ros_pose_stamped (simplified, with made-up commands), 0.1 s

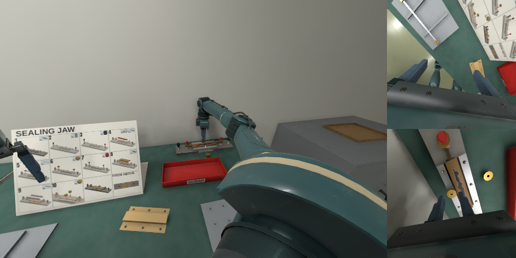R 468 -645 901, -1 0 -100, -65 76 1, 34. L 479 43 1088, 0 0 -100, 0 -100 0, 110. Base. Head -51 28. Camera 86 -71 1311, 55 -69 -47, -78 -63 0
right_pose: {position: {x: 0.4681, y: -0.6446, z: 0.9009}, orientation: {x: 0.346, y: -0.938, z: -0.001, w: 0.007}}
right_gripper: {position: 0.0339}
left_pose: {position: {x: 0.4786, y: 0.0435, z: 1.0877}, orientation: {x: 1.000, y: 0.000, z: 0.000, w: 0.000}}
left_gripper: {position: 0.1100}
base: {forward: 0.0000, left: 0.0000, turn_left: 0.000}
head: {pan: -0.895, tilt: 0.484}

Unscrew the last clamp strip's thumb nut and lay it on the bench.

right_pose: {position: {x: 0.4684, y: -0.6451, z: 0.8904}, orientation: {x: 0.345, y: -0.939, z: 0.002, w: 0.002}}
left_pose: {position: {x: 0.4787, y: 0.0434, z: 1.0876}, orientation: {x: 1.000, y: 0.000, z: 0.000, w: 0.000}}
base: {forward: -0.0001, left: 0.0001, turn_left: 0.000}
